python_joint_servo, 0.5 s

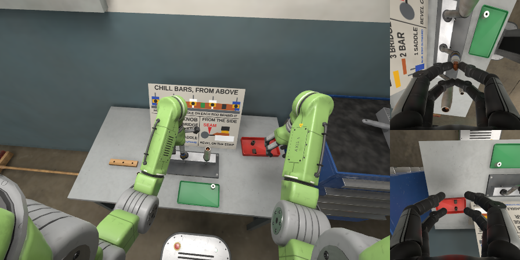R joints 13 -24 86 52 119 149 16, 464 -284 1042, 0 0 -100, -1 100 0, 35, tips 18 -26 146, 18 26 146, -18 26 146, -18 -25 146. L joints -13 -6 44 79 111 158 133, 475 110 983, 0 0 -100, -99 -17 0, 8, tips 18 13 145, 18 -11 145, -18 -5 143, -18 6 143. Torso joints 823. Base. Head 5 55. Camera 105 5 1659, 57 5 -82, 9 -100 0
right.servo_j([0.222, -0.422, 1.495, 0.904, 2.080, 2.601, 0.277])
right.gripper.move(0.035)
right.move_thumb(0.018, -0.026, 0.146)
right.move_index(0.018, 0.026, 0.146)
right.move_middle(-0.018, 0.026, 0.146)
right.move_ring(-0.018, -0.025, 0.146)
left.servo_j([-0.220, -0.109, 0.772, 1.371, 1.935, 2.761, 2.326])
left.gripper.move(0.008)
left.move_thumb(0.018, 0.013, 0.145)
left.move_index(0.018, -0.011, 0.145)
left.move_middle(-0.018, -0.005, 0.143)
left.move_ring(-0.018, 0.006, 0.143)
torso.move(0.823)
base.move(0.000, 0.000, 0.000)
head.move(0.086, 0.959)

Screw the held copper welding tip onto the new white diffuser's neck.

right.servo_j([0.221, -0.423, 1.496, 0.904, 2.080, 2.601, 0.278])
right.gripper.move(0.036)
left.servo_j([-0.214, -0.116, 0.832, 1.294, 1.991, 2.697, 1.985])
left.gripper.move(0.000)
left.move_thumb(0.018, -0.001, 0.139)
left.move_index(0.018, 0.008, 0.136)
left.move_middle(-0.018, 0.006, 0.137)
left.move_ring(-0.018, -0.006, 0.137)
head.move(0.087, 0.959)
